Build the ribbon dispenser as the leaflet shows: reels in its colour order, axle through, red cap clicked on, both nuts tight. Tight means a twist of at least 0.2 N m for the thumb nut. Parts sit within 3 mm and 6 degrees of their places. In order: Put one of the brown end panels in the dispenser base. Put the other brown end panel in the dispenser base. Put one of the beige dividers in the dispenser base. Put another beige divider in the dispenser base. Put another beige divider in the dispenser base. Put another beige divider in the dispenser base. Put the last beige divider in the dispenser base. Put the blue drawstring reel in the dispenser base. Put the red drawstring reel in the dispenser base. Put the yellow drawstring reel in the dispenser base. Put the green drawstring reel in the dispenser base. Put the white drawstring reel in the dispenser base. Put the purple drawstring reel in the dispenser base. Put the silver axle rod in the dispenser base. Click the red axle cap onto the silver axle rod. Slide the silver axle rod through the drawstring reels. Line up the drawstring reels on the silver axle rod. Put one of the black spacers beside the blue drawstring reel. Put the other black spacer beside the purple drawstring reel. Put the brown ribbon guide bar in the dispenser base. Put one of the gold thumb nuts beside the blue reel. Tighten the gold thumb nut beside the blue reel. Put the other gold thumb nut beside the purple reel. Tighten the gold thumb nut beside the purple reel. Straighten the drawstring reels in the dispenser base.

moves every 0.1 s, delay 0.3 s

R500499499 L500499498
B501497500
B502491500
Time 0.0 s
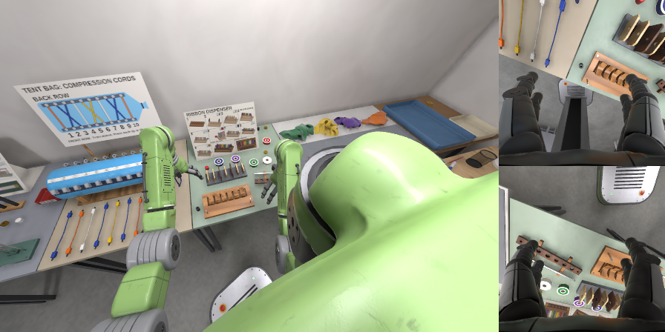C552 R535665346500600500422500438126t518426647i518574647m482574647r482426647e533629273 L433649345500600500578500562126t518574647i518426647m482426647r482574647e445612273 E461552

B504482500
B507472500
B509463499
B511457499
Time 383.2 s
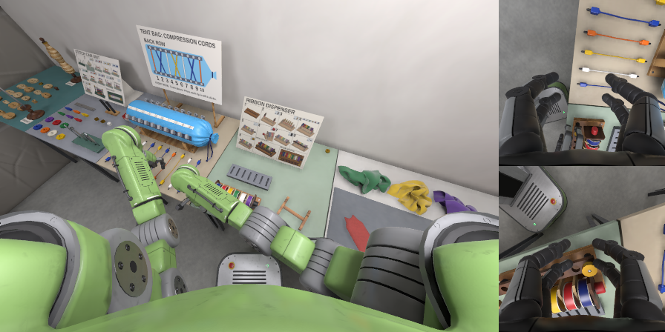C557 R449686320500600500425500566031t518476647i518523647m482526647r482476647e512613276 L398658344488599510528494596070t518543647i518457647m482457647r482543647e440620273 E500557

R509500504m500495499
R510500504m500494499
R509500506
R505500508m500492498
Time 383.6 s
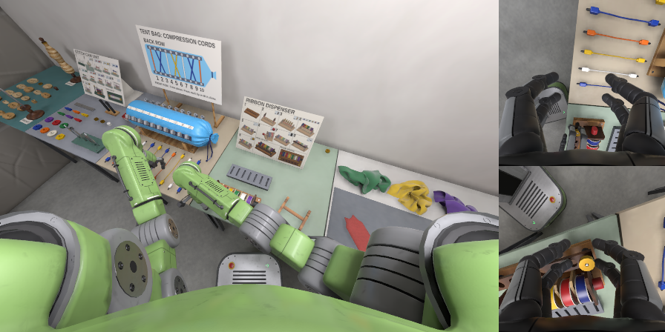C557 R450686323499600500425500566031t518476647i518523647m482527647r482476647e512613276 L398658344487599510528494596070t518543647i518457647m482457647r482543647e440620272 E500557

R497499510
R489499510m500500499
R488499504m500503501
R490499497
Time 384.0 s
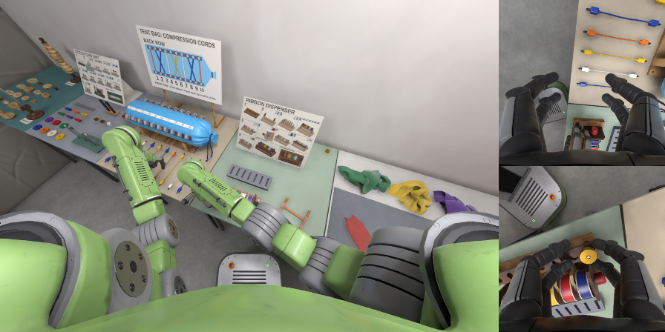C557 R452686326500600500425500566031t518476647i518523647m482521646r482476647e511613279 L398658344487599510528494596070t518543647i518457647m482457647r482543647e440620272 E500557

R494499493
R498499491m500501500
R498499491r500503499
R496499492
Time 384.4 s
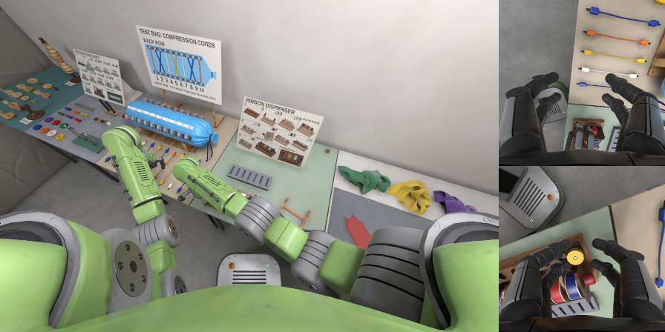C557 R448686328500600500425501566031t518476647i518523647m482523646r482475647e508611280 L398658344487599510528494596070t518543647i518457647m482457647r482543647e440620272 E500557

R494499495r500504499
R493499496
R493499498r500505499
R493499498r500507498
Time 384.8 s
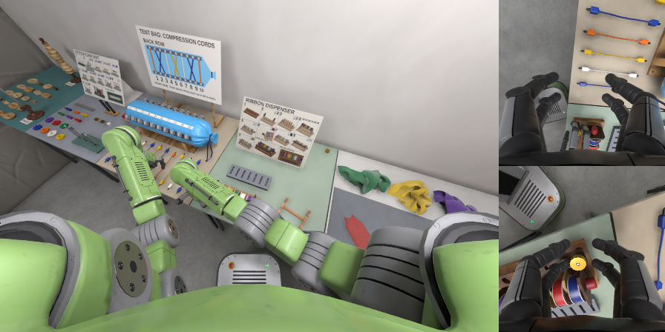C557 R446686325500600500425500566031t518476647i518523647m482524647r482474647e507611279 L398658344487599510528494596070t518543647i518457647m482457647r482543647e439620272 E500557

R493499495r500508498
R494498492r500509498
R502498490r500508498
R511500488r500501500
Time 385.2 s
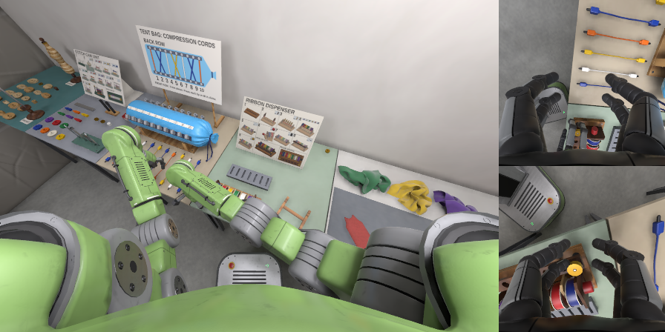C557 R443686324500600500425500566031t518476647i518523647m482524647r482472647e505610280 L398658344487599510528494596070t518543647i518457647m482457647r482543647e440620272 E500557

R516500487r500497501
R516500488
R513500495r500497501
R509500503
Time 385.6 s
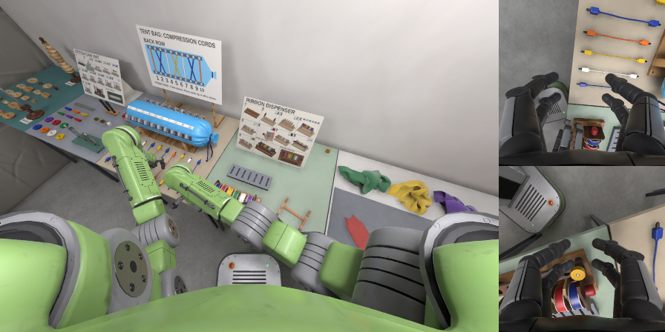C557 R444686320500600500425500566031t518476647i518523647m482524647r482480645e507611277 L398658344488599510528494596070t518543647i518457647m482457647r482543647e440620272 E500557

R504500507
R503501508
R504500508
R506500508
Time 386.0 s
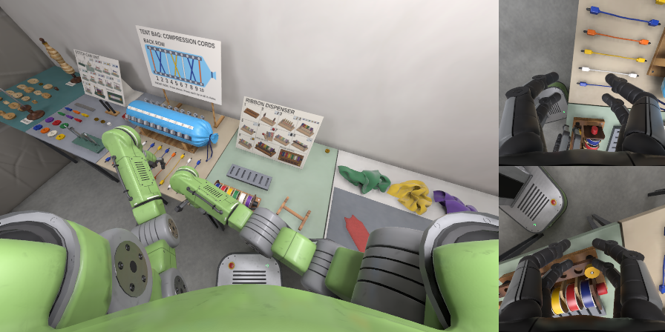C557 R448686318499600500425500566031t518476647i518523647m482524647r482477647e511613274 L398658344487599510529494596070t518543647i518457647m482457647r482543647e439620273 E500557

R507500507
R508500506m500496500
R508500504m500495499
R508500503m500494499
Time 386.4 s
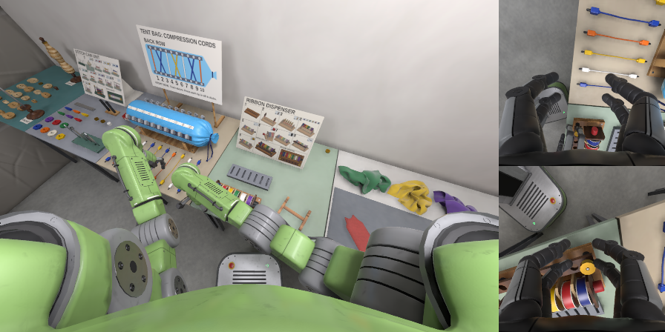C557 R449686322500600500425500566031t518476647i518523647m482527647r482476647e512613276 L398658344487599510528494596070t518543647i518457647m482457647r482543647e440620272 E500557

R508500505m500493499
R506500508m500492498
R498500511
R490499511m500499500
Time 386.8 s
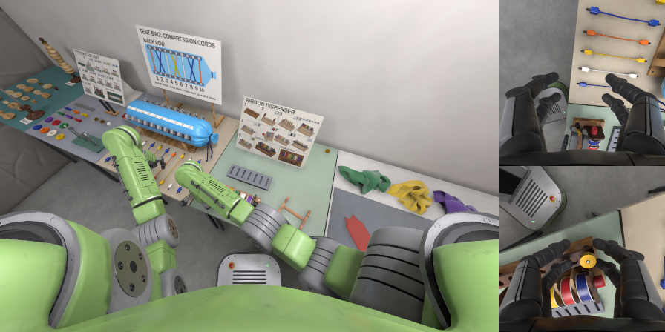C557 R452686324500600500425500566031t518476647i518523647m482528647r482476647e513613277 L398658344487599510528494596070t518543647i518457647m482457647r482543647e440620272 E500557

R488499505m500503501
R490499498
R495499493
R497499491
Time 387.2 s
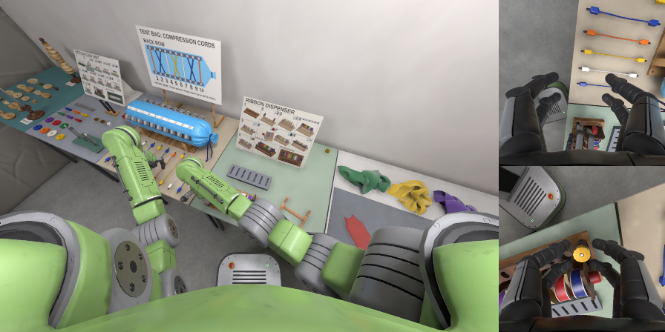C557 R449686329500600499425500566031t518476647i518523647m482521646r482476647e508610281 L398658344487599510528494596070t518543647i518457647m482457647r482543647e439620272 E500557

R497500491
R496500492
R494499494r500503500
R492499495r500504499
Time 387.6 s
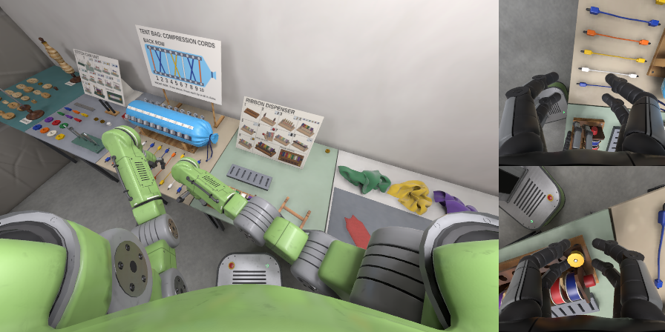C557 R447686326500600500425500566031t518476647i518523647m482523647r482474647e507610280 L398658344487599510528494596070t518543647i518457647m482457647r482543647e440620272 E500557

R491499496
R491499497r500507499
R492500496
R494500493r500509498
